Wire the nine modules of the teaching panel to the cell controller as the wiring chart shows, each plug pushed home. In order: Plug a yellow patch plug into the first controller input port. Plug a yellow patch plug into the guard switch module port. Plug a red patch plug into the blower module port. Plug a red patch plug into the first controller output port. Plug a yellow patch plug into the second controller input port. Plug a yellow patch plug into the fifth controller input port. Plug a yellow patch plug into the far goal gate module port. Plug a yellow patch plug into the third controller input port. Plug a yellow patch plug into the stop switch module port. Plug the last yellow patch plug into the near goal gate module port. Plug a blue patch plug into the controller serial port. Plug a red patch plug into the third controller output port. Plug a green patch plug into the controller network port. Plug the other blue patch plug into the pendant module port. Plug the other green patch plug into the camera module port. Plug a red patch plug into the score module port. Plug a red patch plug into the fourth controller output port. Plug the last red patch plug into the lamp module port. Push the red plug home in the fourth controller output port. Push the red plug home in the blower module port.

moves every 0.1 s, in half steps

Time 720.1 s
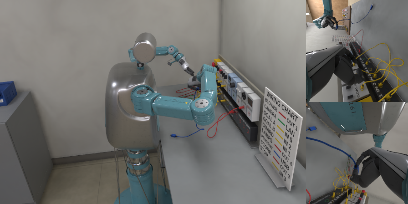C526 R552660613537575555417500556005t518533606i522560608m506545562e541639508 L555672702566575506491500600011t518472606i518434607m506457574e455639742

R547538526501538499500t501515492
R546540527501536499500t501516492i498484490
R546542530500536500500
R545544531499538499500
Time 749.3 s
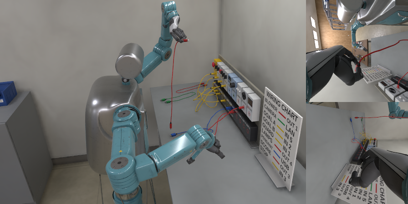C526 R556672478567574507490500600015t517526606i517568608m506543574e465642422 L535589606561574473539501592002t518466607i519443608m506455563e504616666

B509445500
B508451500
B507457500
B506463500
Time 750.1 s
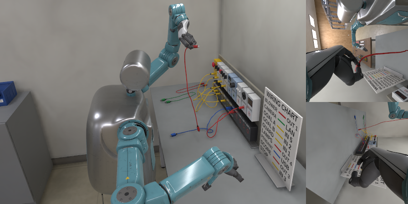C526 R564672448567574507490500600015t517526606i517568608m506543574e473642389 L543589575561574473539500592002t518466607i519443608m506455563e512616633

hold
hold
hold
hold
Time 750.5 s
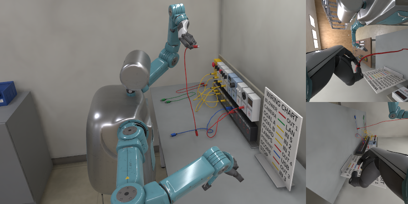C526 R564672448567574507490500600015t517526606i517568608m506543574e474642389 L543589576561574473539501592002t518466607i519443608m506455563e513616632

hold
hold
hold
hold
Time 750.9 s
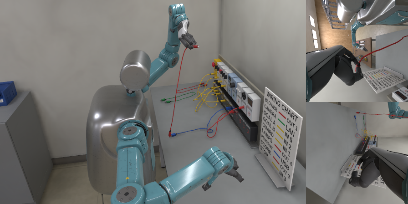C526 R564672448567574507490500600015t517526606i517568608m506543574e474642389 L543589575561574473539501592002t518466607i519443608m506455563e513616632

hold
hold
hold
hold
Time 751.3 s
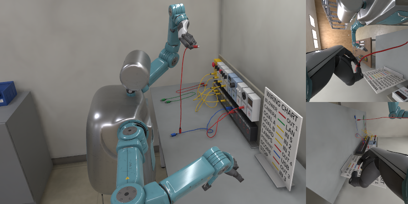C526 R564672448567574507490500600015t517526606i517568608m506543574e474642389 L543589575561574473539501592002t518466607i519443608m506455563e513616632

L501502484
L501504465503498500500
L501508441503496500500
L501510424500494500500t501493497i501508494
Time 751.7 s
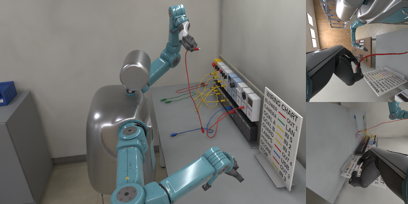C526 R564672448567574507491500600015t517526606i517568608m506543574e474642389 L543591566562575475537499593002t518466607i519443608m506455563e515615629

L503520409499494501500
L506530409499494499500t501492497i501509494
L514558436499492499500t501490496i502510493
L521584473500492500500t501488495i502512493e508550518
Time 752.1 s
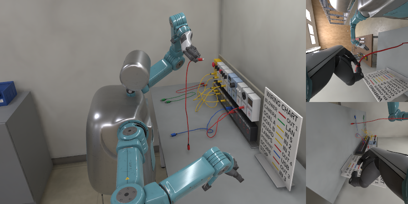C526 R564672447567574507490500600015t517526606i517568608m506543574e474642389 L545600550564574479532499595002t519466607i520443608m506455563e520617624

L526596508499494501500t501486493i502513491
L528598526499496501500t501485492i501515490
L528596532500496500500t502484491i500516488
L526596533500494500500
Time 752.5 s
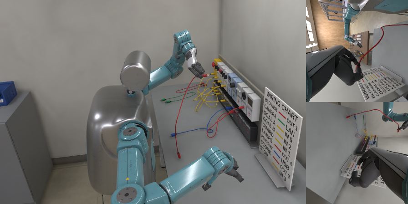C526 R564672448567574507490500600015t517526606i517568608m506543574e474642389 L551621556564574481528500596002t518466607i519443608m506455563e518633632

L528596538500492500500i503516489
L531594540500492500500
L534592543500492500500t501485491i503514490e453558538
L535590544500490500500t501486493i503513492
